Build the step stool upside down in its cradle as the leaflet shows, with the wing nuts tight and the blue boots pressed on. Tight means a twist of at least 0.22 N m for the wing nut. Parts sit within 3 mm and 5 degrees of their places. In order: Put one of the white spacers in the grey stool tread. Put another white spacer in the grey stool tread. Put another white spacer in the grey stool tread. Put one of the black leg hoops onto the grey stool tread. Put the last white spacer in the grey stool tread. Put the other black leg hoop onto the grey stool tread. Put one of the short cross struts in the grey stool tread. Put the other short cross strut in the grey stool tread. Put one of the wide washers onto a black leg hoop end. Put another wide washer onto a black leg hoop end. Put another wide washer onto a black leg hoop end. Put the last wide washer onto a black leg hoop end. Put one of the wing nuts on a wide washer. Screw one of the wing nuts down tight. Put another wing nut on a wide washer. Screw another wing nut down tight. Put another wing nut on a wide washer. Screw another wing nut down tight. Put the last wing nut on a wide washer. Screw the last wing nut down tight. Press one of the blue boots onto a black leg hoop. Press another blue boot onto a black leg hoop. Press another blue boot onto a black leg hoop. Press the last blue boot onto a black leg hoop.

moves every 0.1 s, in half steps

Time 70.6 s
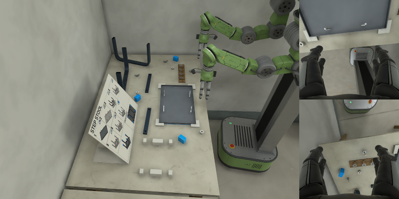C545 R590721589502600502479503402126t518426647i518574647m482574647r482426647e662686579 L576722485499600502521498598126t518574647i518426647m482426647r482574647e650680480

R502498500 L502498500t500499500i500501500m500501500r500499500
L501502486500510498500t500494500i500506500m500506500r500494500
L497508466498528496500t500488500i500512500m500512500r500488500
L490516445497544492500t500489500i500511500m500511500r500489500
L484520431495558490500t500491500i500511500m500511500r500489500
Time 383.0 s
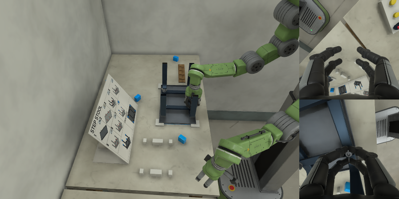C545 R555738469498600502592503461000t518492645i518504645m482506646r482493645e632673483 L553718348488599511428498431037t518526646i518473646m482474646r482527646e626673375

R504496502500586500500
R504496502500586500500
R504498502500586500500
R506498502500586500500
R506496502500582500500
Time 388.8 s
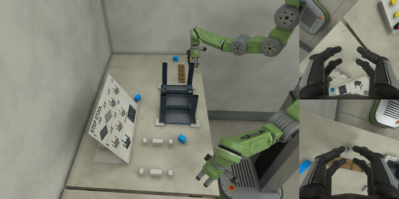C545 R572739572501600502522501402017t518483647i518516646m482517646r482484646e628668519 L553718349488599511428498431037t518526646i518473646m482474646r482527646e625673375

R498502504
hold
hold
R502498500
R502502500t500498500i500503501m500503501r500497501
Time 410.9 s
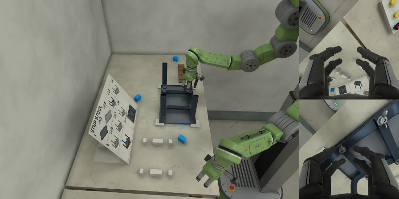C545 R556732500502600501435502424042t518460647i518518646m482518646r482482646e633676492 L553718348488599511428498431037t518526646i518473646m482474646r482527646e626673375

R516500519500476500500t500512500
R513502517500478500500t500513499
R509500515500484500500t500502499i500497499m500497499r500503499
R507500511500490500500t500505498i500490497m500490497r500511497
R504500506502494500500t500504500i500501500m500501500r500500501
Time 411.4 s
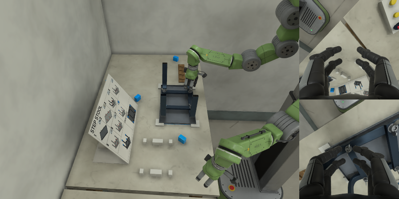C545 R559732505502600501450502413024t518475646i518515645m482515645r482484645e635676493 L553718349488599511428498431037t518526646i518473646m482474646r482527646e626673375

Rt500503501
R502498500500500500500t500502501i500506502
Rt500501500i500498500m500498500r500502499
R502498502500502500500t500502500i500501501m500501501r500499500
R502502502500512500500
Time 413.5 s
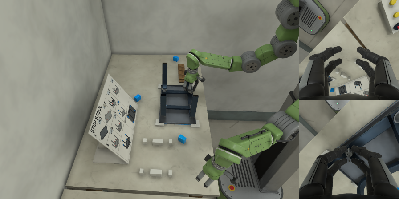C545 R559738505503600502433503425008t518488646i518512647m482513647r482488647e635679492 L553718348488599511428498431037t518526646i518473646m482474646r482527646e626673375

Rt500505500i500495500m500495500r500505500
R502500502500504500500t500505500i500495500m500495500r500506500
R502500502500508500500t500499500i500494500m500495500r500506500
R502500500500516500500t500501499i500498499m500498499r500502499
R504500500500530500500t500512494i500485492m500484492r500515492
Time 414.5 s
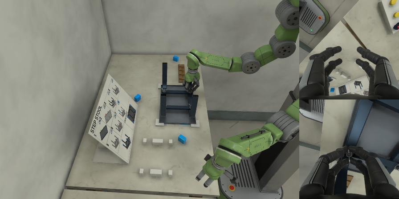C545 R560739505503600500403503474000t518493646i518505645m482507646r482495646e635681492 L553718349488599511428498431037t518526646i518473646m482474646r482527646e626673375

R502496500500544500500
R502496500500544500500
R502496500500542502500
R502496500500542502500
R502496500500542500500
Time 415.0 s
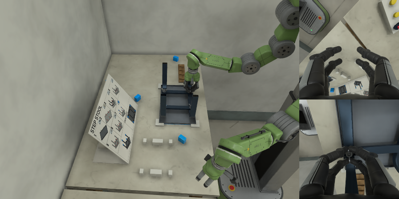C545 R560739504502600498402503517000t518493646i518505645m482507646r482495645e635682492 L553718349488599511428498431037t518526646i518473646m482474646r482527646e626673375

R502496500500544500500
R502496500500542500500e496494500
R502496500500532500500
R500496500500520500500
R500496500500516500500i500468477r500533477
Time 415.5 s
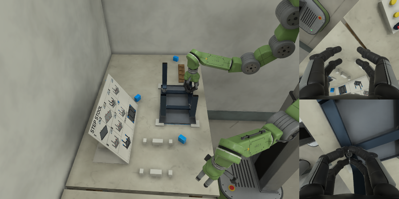C545 R560739504502600498410503543000t518492646i518505645m482508646r482495645e635682493 L553718349488599511428498431037t518526646i518473646m482474646r482527646e626673375

R500496500500516500500
R500496500500516500500
R500496500500516502500
R500496500500516502500
R500496500500516500500
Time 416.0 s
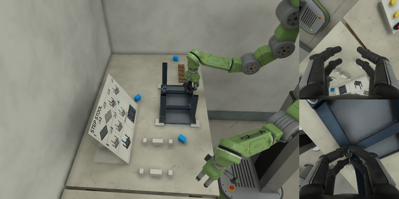C545 R560739503502600497417503555000t518492646i518505645m482508646r482495645e635682493 L553718349488599511428498431037t518526646i518473646m482474646r482527646e626673375

R500496498500516500500
R500496498500514500500
R502498500500498500500i500469478
hold
Rt501526484m500463473
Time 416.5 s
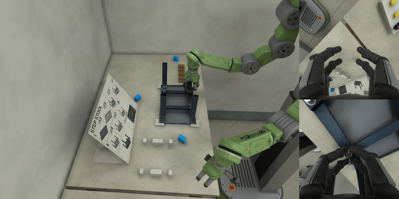C545 R560739503502600497418503558000t518493646i518505645m482508646r482495645e635682493 L553718349488599511428498431037t518526646i518473646m482474646r482527646e625673375

hold
hold
Rt500520489i500475485m500470482r500525485 L494502531t500503500i500497500m500496500r500503500
Rt500507497i500491496m500489495r500509496 L487510563502498502500
R502496500t500499500i500501500m500501500r500499500 L483522588504498504500
R502494500t500499500 L482530600504498506500
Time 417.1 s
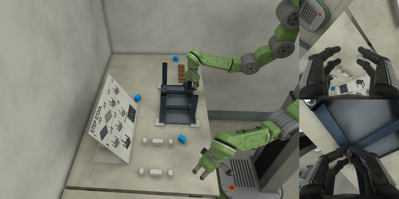C545 R560739503502600497419503558000t518492646i518506646m482508646r482494646e635682493 L551720357487598511429498430042t518529646i518471646m482471646r482529646e627674379

R502478498t500499500i500501500m500501500r500499500 L478530606504496506500
R508462495t500499499i500502499m500501499r500499499 L478526606506496506500
R523458492506500496500t500495499i500507499m500505499r500493499 L478524604506496506500
R543464491511500491500t500494500i500509500m500507500r500491500 L478524602506498506500
R570484492519502486500t500495501i500507501r500492501 L478524602506498506500
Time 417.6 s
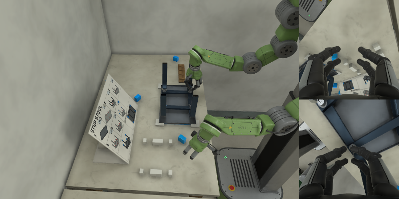C545 R564730502504600501419503558011t518486646i518512645m482514646r482488645e637680491 L544728388482597515431498428043t518529646i518470646m482470646r482530646e630678387

R588506499525504482500 L478524602506496506500
R590526523524506480500i500502501 L480526602506496506500
R582538550521508482500t500499500 L480526598504498506500
R566538575517504487500 L482520580504498504500
R552530594513496489500 L489514559504498504500
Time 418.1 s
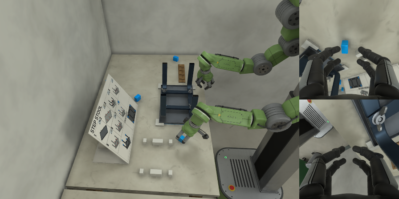C545 R585736511518596519422502562017t518483646i518516646m482517646r482484646e650682490 L538735413478596518433499426043t518529646i518470646m482470646r482530646e627679392

R536516605507488493500 L495508535
R523502609502480498500 L501504516
R506490606498472502500e493492515
R492484605498468502500
R480480604496470502500
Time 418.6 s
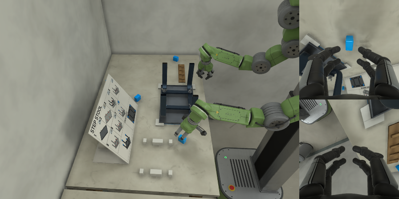C545 R589737539516596523411503546017t518483646i518516646m482517646r482484646e650682493 L537736418477595519433499426043t518529646i518470646m482470646r482530646e627679393

R466480605496474504500
R447478594498484504500
R438478579498494502500
R444480559
R459484539
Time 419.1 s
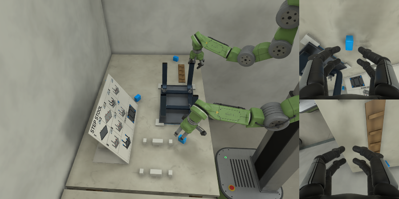C545 R577732562512597521406503535017t518483646i518516646m482517646r482484646e634677506 L537736418477595519433499426043t518529646i518470646m482470646r482530646e627679393

R478490522
R491494509
hold
hold
hold
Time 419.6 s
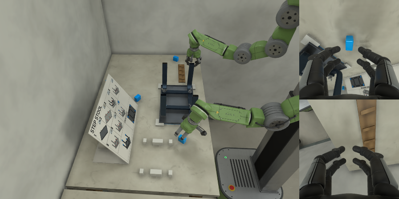C545 R573731566511597522406503535017t518483646i518516646m482517646r482484646e631676508 L537736418477595519433499426043t518529646i518470646m482470646r482530646e627679393

R500498498500502500500
hold
hold
hold
hold
L502500498
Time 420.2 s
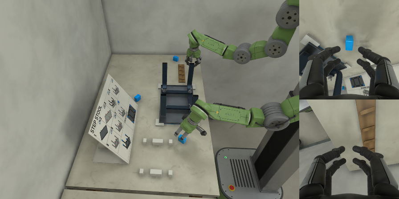C545 R573731565511597522407503536017t518483646i518516646m482517646r482484646e630675509 L537736418477595519433499426043t518529646i518470646m482470646r482530646e627679393

R502498498 L502502496
L502502496
hold
R502498498
hold
L502502500
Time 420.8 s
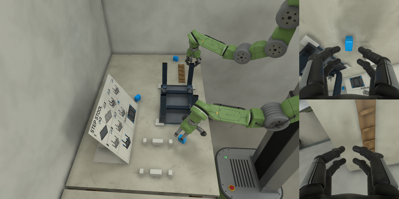C545 R573731565511597522407503536017t518483646i518516646m482517646r482484646e631676508 L537737418477595519433499426043t518529646i518470646m482470646r482530646e627680393

L502516500500502500500
L504532502500504500500
L504538502
L502536500
L502534498
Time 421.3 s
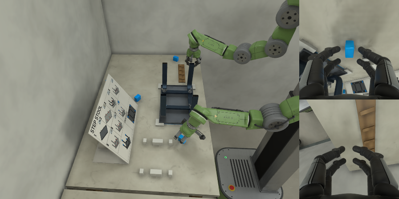C545 R573731565511597522407503536017t518483646i518516646m482517646r482484646e631676508 L537745418478595520432499427043t518529646i518470646m482470646r482530646e627681393

L504530498
L504520498
L504510498
L502502498
L502500498
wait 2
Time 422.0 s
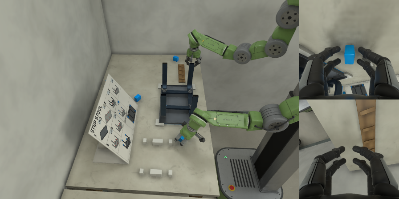C545 R573731565511597522407503536017t518483646i518516646m482517646r482484646e631676508 L537749418477595520432499427043t518529646i518470646m482470646r482530646e627682393

Lt500498500i500502500m500502500r500498500
Lt500492500i500507500m500508500r500492500
Lt500489500i500511500m500511500r500488500
Lt500489500i500511500m500511500r500488500
Lt500499500i500504500m500504500r500496500
Lt500493498i500511497m500511497r500489496
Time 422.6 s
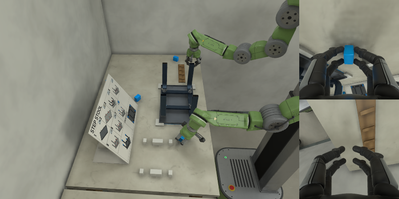C545 R573731565511597522407503536017t518483646i518516646m482517646r482484646e631676508 L537749418477595520432499427023t518519647i518480646m482480646r482519647e627682393

Lt500482492i500525489m500525489r500475488
Lt500473486i500536479m500537479r500463478
hold
Lt500475487i500535480r500465480
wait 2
L502476498
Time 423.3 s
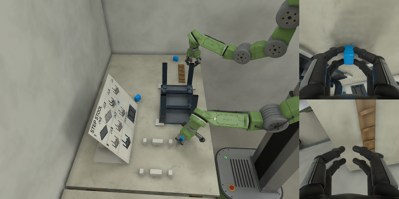C545 R573731565511597522407503536017t518483646i518516646m482517646r482484646e631676508 L537749418477595520432499427018t518516645i518482645m482482645r482516645e627682393

L502452500500498500500
L504428506498492500500
L511412515498488498500
L518402525500484498500
L524400530500480498500
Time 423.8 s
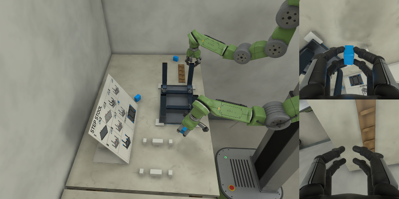C545 R573731565511597522407503536017t518483646i518516646m482517646r482484646e631676508 L539730421476596517438498421018t518516645i518482645m482482645r482516645e629678394

L529400532500476498500
L529400534500474498500
L529404540500474498500
L528406546500474498500
L528412550500470498500
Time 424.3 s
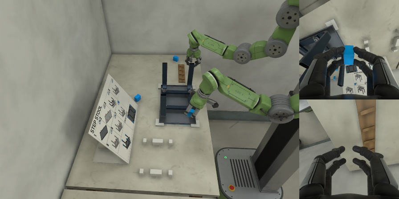C545 R573731565511597522407503536017t518483646i518516646m482517646r482484646e630675508 L546705431473596510458498409018t518516645i518482645m482482645r482516645e631670398

L533416558500468498500
L535432567502466500500e492468531
L536454573502466502500
L529478564500470502500
L522492548500478500500
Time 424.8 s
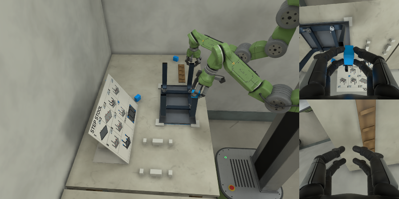C545 R573731565511597522407503536017t518483646i518516646m482517646r482484646e630676508 L553690447470595502486498401018t518516645i518482645m482482645r482516645e631663405

L512500529502488500500
L507500511
L502498502502498500500
hold
hold
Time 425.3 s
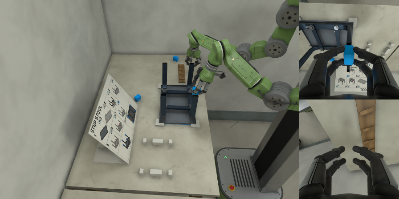C545 R573731565511597522407503536017t518483646i518516646m482517646r482484646e630676508 L554690452470595501493498400018t518516645i518482645m482482645r482516645e630662407

hold
L502502498
L502506498
L500508498
L500510496
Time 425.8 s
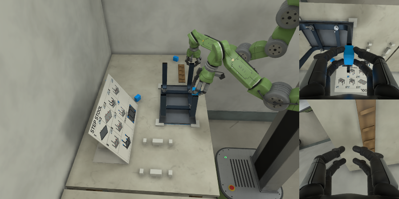C545 R573731565511597522407503536017t518483646i518516646m482517646r482484646e630676508 L554691452470595501493499400018t518516645i518482645m482482645r482516645e631662407

L500512496
L502512498r500466481
L502510500
L502510500
L502510500
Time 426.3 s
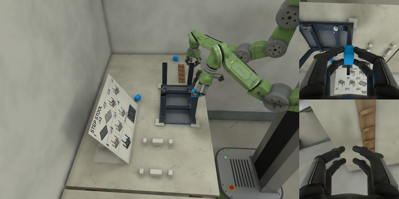C545 R573731565511597522407503536017t518483646i518516646m482517646r482484646e630676508 L554694452470595501493498400018t518516645i518482645m482482645r482516645e631664406

L502508500
L504512500
L504516500
L504522498
L500500500500500500500
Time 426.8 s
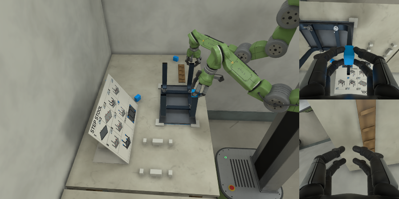C545 R573731565511597522407503536017t518483646i518516646m482517646r482484646e630675508 L554695452469595501493499400017t518516645i518483645m482483645r482517645e631664406

L502496500
hold
hold
hold
hold
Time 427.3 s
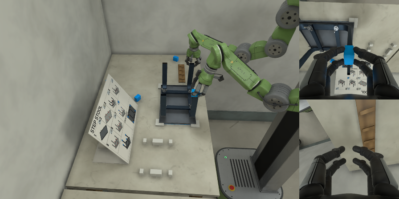C545 R573731565511597522407503536017t518483646i518516646m482517646r482484646e630676508 L554694452470595501493499400018t518516645i518483645m482483645r482517645e631664406

hold
L504494496500502500500
L504492496
L506496496
L506500496
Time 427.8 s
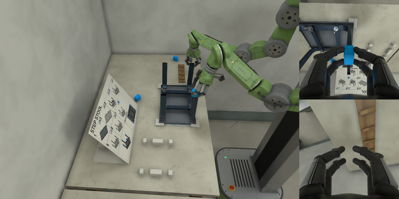C545 R573731565511597522407503536017t518483646i518516646m482517646r482484646e630676508 L554694452470595501492499400018t518516645i518483645m482483645r482517645e631664406

L506504496
L504508496
L502512496
L502512496m500535481r500464480
L504516496
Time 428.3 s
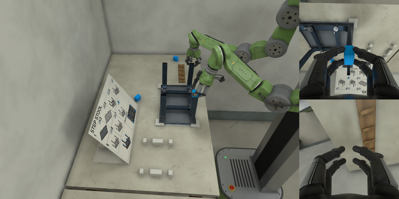C545 R573731565511597522407503536017t518483646i518516646m482517646r482484646e630675508 L554695452469595502492499400016t518515645i518483645m482483645r482517645e632665406

L504520496498502498500
L504522496
L504514496
L504510496
L504510496
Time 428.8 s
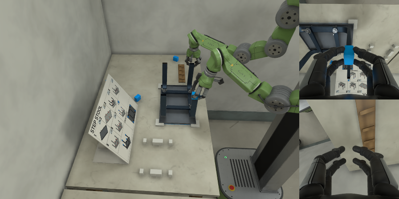C545 R573731565511597522407503536017t518483646i518516646m482517646r482484646e631676508 L554699452470595501491498400017t518516645i518482645m482483645r482516645e632666405

L504510496
L506510496
L506510496
L506510496
L506508496
